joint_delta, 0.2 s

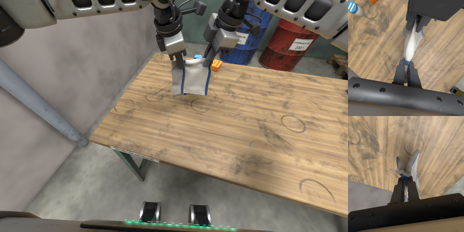R joints 95 27 -83 77 -86 83 126, 555 -86 223, 16 24 -96, -95 -21 -21, 9. L joints 103 19 -96 83 -85 70 -15, 533 2 225, 27 -25 -93, -95 -21 -22, 8. Torso joints 395. Base. Head 3 52. Camera 116 4 462, 62 3 -78, 5 -100 0

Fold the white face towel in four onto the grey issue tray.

R500501500502498499498496 L501500499502498501502496 B500500491 E499500
